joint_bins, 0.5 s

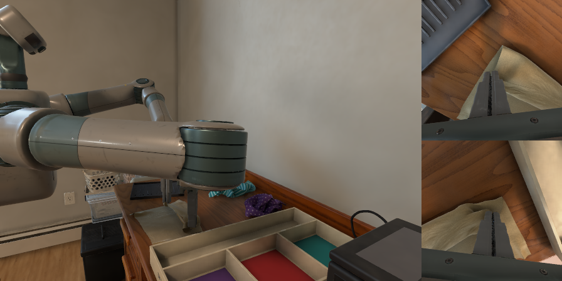R joints 91 54 -99 127 -94 83 -67, 481 -256 35, 0 0 -100, -64 -77 0, 2. L joints 106 5 -114 110 98 -64 139, 477 -56 33, 0 0 -100, 64 -77 0, 2. Torso joints 579. Base. Camera 158 -876 423, 52 84 -18, 85 -52 2

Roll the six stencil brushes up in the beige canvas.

122 129 126 133 120 125 133 9 124 127 125 132 121 131 135 11 128 128 128 128
